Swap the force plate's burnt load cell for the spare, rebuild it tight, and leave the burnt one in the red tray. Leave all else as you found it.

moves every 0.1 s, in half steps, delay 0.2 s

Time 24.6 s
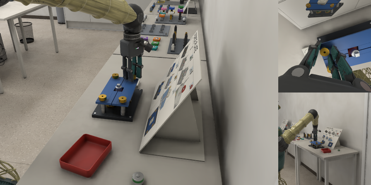C530 R493613475500600500423499436033e419516390

R500498500500524500500
R502500499500504500500
R500500500500500500486
hold
hold
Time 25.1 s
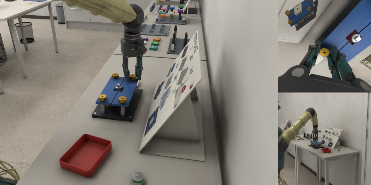C530 R493613475499600500404499473033e415512395

hold
hold
R497500500500500500493
R497500500500500500504
hold
hold
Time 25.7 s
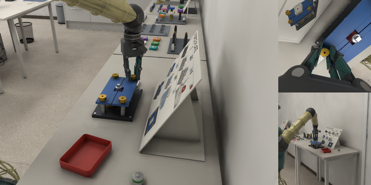C530 R493613475500600500404500473023e415512395

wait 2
R497500500500454500500e523528462
R497500500500406500500
R497498500501390502500
R498498501501390502500
R498498501501388502500
R497498500501390502500
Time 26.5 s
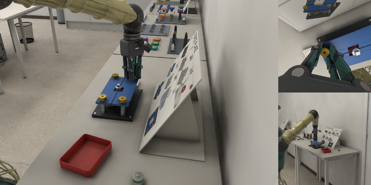C530 R493613475500600499432500426023e420518387

R497498500500398500500
R497498500500404500500e511522482
R498498501500402500500
R498498501500396500500e514528483
R498498501500392500500
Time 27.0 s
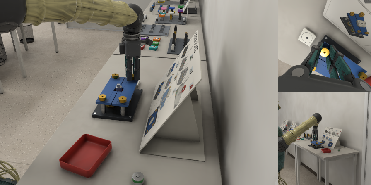C530 R493613475501600499524499403023e426527380

R497498500500392500500
R497498500500394500500
R498498501498396501500
R498498501498396501500
R498498501500396500500
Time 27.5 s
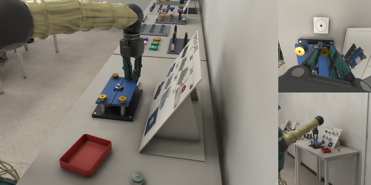C530 R493613475501600500595499468023e430536375

R498498501500396500500
R498498501500394500500
R498498501500394500500
R498498501500396500500e506520492
R498498501500396500500
